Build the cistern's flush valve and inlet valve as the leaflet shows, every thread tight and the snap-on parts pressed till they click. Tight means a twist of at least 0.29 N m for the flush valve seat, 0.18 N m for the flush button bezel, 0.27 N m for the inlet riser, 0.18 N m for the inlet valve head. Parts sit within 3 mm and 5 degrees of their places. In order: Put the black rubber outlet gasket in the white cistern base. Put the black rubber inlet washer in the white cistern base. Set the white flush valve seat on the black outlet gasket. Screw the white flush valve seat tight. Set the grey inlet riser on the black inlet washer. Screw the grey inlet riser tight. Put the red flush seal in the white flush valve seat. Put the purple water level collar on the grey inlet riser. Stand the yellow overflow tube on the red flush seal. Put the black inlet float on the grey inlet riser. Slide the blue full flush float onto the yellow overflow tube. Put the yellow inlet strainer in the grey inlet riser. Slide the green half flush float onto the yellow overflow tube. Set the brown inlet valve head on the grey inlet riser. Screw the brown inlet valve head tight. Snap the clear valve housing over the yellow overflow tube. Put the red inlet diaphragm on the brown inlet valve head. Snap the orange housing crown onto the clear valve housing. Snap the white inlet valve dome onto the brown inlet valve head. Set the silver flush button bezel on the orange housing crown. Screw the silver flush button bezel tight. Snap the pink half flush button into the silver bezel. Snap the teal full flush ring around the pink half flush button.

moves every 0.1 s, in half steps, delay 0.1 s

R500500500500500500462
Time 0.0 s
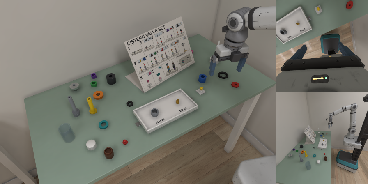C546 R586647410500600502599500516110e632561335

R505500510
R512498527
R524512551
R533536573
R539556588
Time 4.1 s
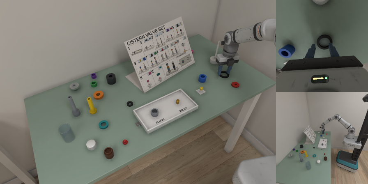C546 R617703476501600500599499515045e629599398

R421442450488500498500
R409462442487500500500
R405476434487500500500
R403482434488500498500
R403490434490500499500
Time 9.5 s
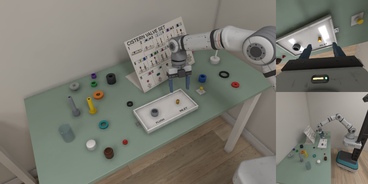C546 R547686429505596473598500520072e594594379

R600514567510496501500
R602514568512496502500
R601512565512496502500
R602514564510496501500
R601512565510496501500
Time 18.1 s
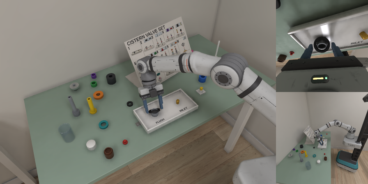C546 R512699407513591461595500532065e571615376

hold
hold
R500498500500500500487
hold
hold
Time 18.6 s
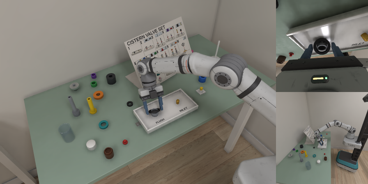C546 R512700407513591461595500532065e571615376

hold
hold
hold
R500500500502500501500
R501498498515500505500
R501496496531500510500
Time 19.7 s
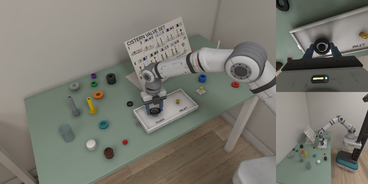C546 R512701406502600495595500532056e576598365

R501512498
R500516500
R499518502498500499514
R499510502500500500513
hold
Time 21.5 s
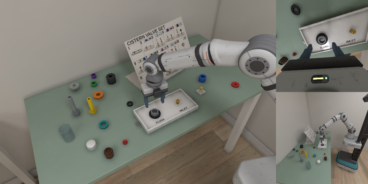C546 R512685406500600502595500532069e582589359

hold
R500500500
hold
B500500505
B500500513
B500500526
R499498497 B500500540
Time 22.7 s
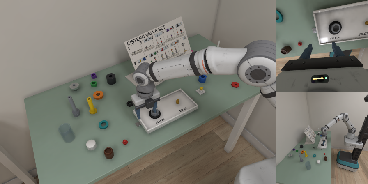C546 R501684386500600501590499544069e576589350

R498502499 B502505603
B503507607
R499498497 B504509608
R496504499500498500500 B502509607
B500509608
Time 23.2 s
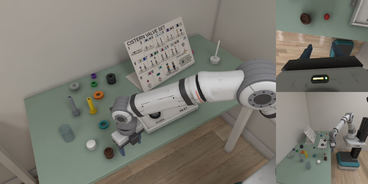C546 R483684344500600502573499568069e567589330

B501513605
B502516599
B499514595
R508490501 B500517590
B502521579
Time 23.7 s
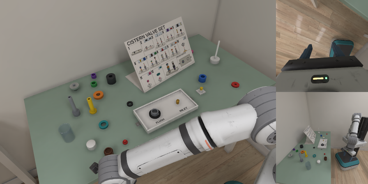C546 R482684294499600501548500588069e565589307

B501519573
B502520567
R499498502 B504523554
B504522544
B504522534
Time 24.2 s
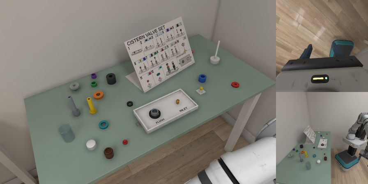C546 R488684261499600501529499596069e567589290

R500496500500502500500 B506524517
B506523508
R501498503 B513523512
B523524521
B533524534
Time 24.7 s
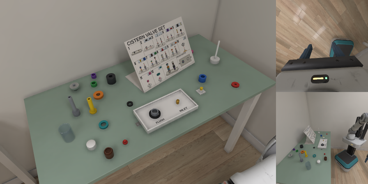C546 R492683247499600501520499598069e567589284

B541524548
R503498499 B549525562
R499502496 B553526573
B552525574
B548526567
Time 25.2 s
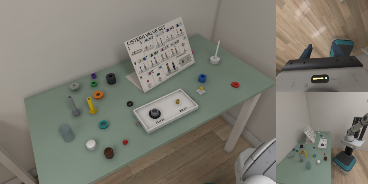C546 R486684227499600501503499600069e554589277

B541528552
B530527536
R503498503 B517528517
R503496503
hold
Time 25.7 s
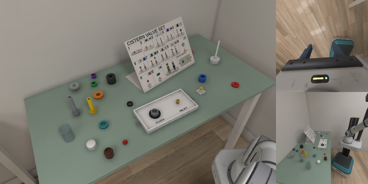C546 R488684206499600500484499599069e545589268

R497500501
R499498502
hold
hold
R503498499
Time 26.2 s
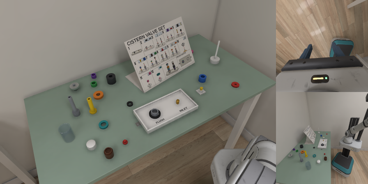C546 R484684209499600500486499599069e543589269

hold
hold
R499498502500500500479 B500500500
R501488517500504500500
R498480539500506500500
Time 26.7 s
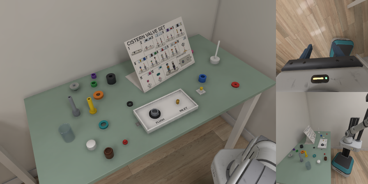C546 R484684209499600501486499599069e543589270

R501480571500510500500
R501488597500512500500
R498500613500512500500
R499504615500512500500
R499506615500512500500
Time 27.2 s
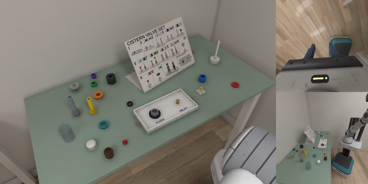C546 R483681228499600500495500600048e546580281

R495506614500512500500
R497504616500512500500
R497504616502512501500
R499504617503512499500
R497504615503512499500
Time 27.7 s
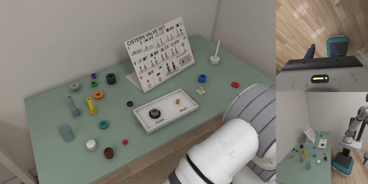C546 R483682258498600500505500600048e550572296

R497504615500512500500
R497504616502512501500
R499504617502512501500
R497506615502512501500
R497506615500514500500
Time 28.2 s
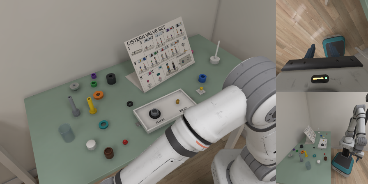C546 R482684287499600500516500599048e552568308

R499506615500514500500
R499504617502512501500
R497504616502512501500
R494506618503512499500
R497508616503512499500
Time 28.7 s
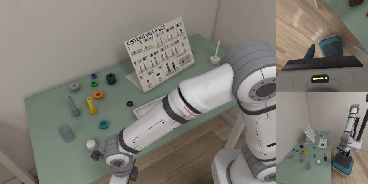C546 R482685317498600500527500596048e553567319

R497506616502512501500
R497504616502512501500
R496504618502512501500
R496506618500512500500
R497506616500512500500
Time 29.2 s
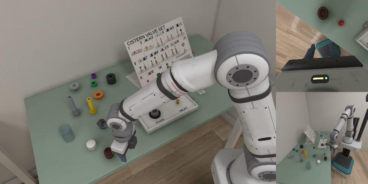C546 R481686347499600501537500593048e550569330

R497506615503512499500
R497506615503512499500
R497506616502512501500
R496506618502512501500
R496506618502512501500
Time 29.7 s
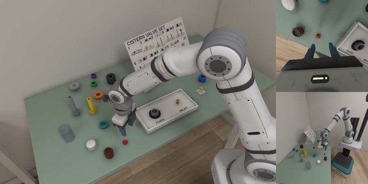C546 R480688376499600500547500588048e546574344

R497506616502512501500
R496506618500514500500
R497508616500514500500
R495512616502512501500
R497522610502512501500
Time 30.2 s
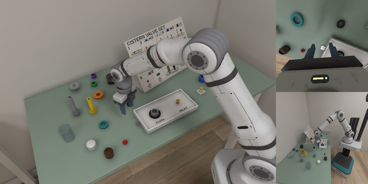C546 R479690406499600500557500582048e541582359

R500530601502514501500
R500538573502512501500
R499538542502508501500
R498526514
R501510504500502500500
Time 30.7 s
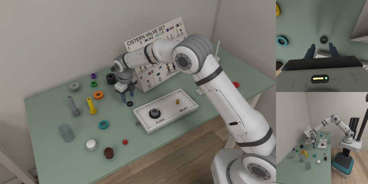C546 R479698427499600501565500576048e537594372

hold
hold
R502514501
R505532504
R507542504
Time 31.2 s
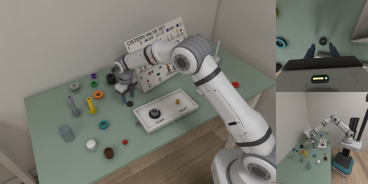C546 R479700428499600501565500576048e537595373

R505540504
R502530501
R500518500
hold
hold
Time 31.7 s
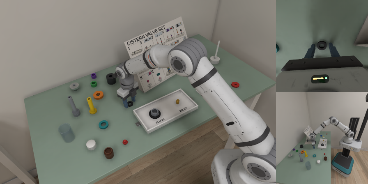C546 R480708429499600501565500576048e535598376

R500500500500500500460
R500500500500500500460
R500500500500500500460
R500500500500500500460
hold
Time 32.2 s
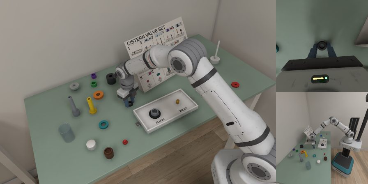C546 R480708429499600501565500576033e535599376

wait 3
R502480501
R509458499
R535444496
R565444493
R588456492
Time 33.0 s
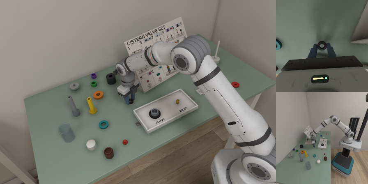C546 R482702429499600501565500576033e538594374

R599468491
R604480491
R606486489
R608488490
R608490490
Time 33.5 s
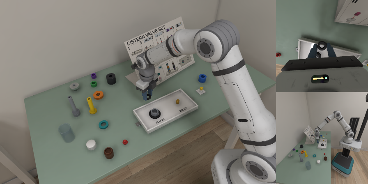C546 R507694426498600501565500576033e554580369

R606490489
R604492489501502498500
R602496490
R595504490
R565518493
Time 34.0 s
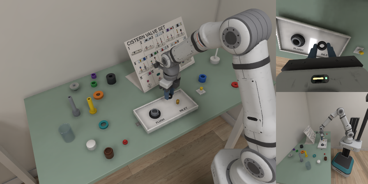C546 R534692424499600502566500575033e568572364

R532528498
R508522501
hold
R501500498
hold
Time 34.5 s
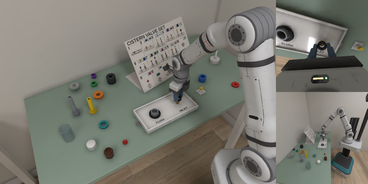C546 R543696423499600501566499575033e571572365

hold
R498500499
R497502501
R497504501
R500506500
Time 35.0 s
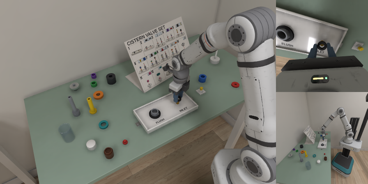C546 R543697423499600501566499575033e571572365

R500510500
R500514500
R500516500
R500518500
R500520500
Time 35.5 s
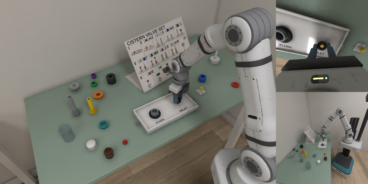C546 R543700423499600501566499575033e570573366

R499520502
R500516500
R500512500
hold
hold
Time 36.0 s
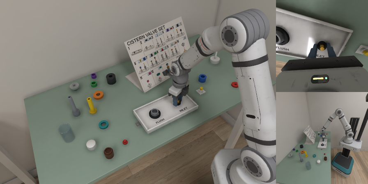C546 R543704423499600501566499575033e569575369

R500502500500500500515
R500502500500500500512
hold
hold
hold
hold
